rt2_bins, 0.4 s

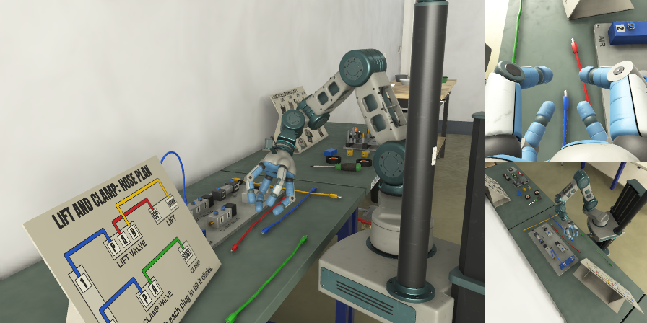R 401 116 85, -24 66 -71, 84 -23 -50, 56, tips 0 -38 157, 37 0 158, 0 37 158, -37 0 158. Base. Camera -464 916 521, 74 -62 -26, -65 -76 -3

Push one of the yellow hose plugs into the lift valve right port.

0 128 127 122 128 128 128 182 128 132 128 124 128 128 128 124 128 132 128 128 128 128 128
